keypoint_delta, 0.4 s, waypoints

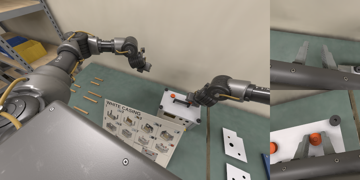R 376 571 367, 20 87 46, 92 0 -40, 29. L 76 480 585, 33 74 58, 87 0 -49, 31. Base. Camera 727, 0 78 63, 100 0 0

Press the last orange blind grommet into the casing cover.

R500500500486501506514500494 L500500500500501500500501500 B500500500
